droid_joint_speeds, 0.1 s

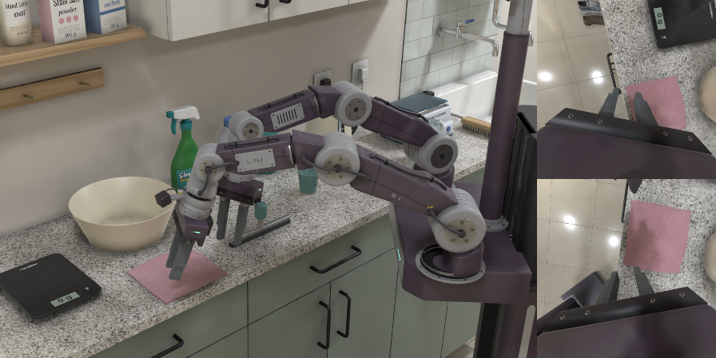R joints -25 51 52 7 65 -44, 549 71 973, 14 18 -97, 91 -40 6, 33. L joints 2 55 45 -2 61 18, 653 216 974, 32 4 -95, 32 -94 7, 33. Torso joints 632. Camera 378 1566 1841, 5 -90 -43, -100 -6 0

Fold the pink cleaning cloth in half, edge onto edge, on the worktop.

[-0.07, 0.53, -0.51, 0.11, -0.07, -0.41, 0.70, -0.03, 0.42, -0.28, 0.00, -0.27, 0.24, 0.70, 0.000]
